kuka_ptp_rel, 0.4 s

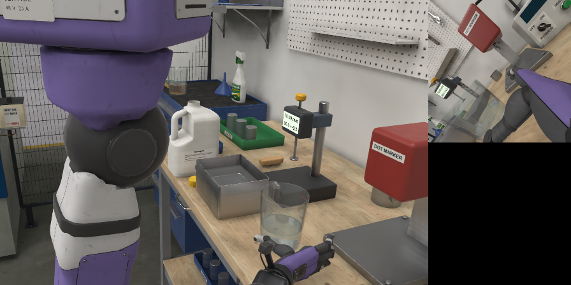R joints 45 -17 111 -27 -4 92, 432 -193 75, 95 32 0, 32 -95 0, 93, tips 15 -37 105, 21 130 98, 4 132 103, -13 133 99, -32 124 76. Torso joints 298. Base. Camera -372 -216 593, 90 25 -35, 28 -96 3

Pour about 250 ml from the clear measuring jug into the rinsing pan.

PTP_REL {A1 -10.13, A2 3.10, A3 -2.95, A4 10.16, A5 -0.45, A6 -0.70}
